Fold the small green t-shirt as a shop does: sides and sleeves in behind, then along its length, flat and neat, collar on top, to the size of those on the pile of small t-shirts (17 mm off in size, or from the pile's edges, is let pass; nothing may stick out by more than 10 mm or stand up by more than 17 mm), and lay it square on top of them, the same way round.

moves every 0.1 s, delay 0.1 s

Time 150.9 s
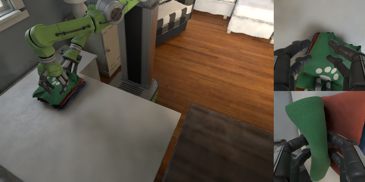C550 R403667415466555424523584550005t518487646i518508644m482509645r482489645e435622539 L407654381493599485400493501033t519525647i518476647m482476647r482524647e471590440

L486502510499512498500t500503500i500497500m500497500r500503500
L488504510499511499500i500496500r500504500
L488503509499511499500t500503500m500497500
L489503509499510499500
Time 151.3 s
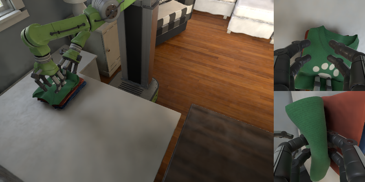C550 R403667415466555424523584550005t518487646i518508644m482509645r482489645e435622539 L401655385493599485402496519037t519527647i518474647m482474647r482526647e467587440

L490502509499509499500
L492504509499509499500
L491502508499508499500
L493503507499507499500
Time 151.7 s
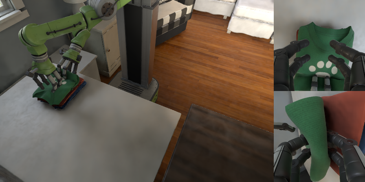C550 R403667415466555424523584550005t518487646i518508644m482509645r482489645e435622539 L396657389493599484405498533040t519528647i518472647m482472647r482528647e464585441

L494501505499506499500
L498501505500504500500
L499498502
hold
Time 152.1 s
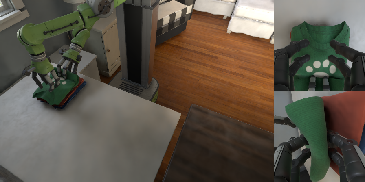C550 R403667415466555424523584550005t518487646i518508644m482509645r482489645e435622539 L393658391493599484409500541040t519528647i518472647m482472647r482528647e461583442

L501498500500500500500
hold
hold
hold
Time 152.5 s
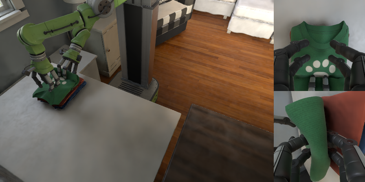C550 R403667415466555424523584550005t518487646i518508644m482509645r482489645e435622539 L393658391493599485409500541040t519528647i518472647m482472647r482528647e461583442

hold
L502499500
R502499500 L503499500
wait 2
L501499500
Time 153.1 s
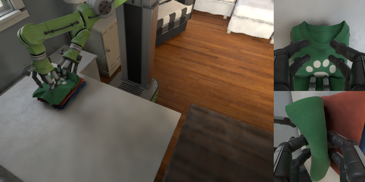C550 R403667415466555424523584550005t518487646i518508644m482510645r482489645e435622539 L393658391493599485409500541040t519528647i518472647m482472647r482528647e462583442

hold
L502499501t500505500i500495500m500494500r500505500
R502499501499500501500 L502500503t500508500i500493500m500492500r500507500
R502499502 L502501503t500505500i500495500m500495500r500505500
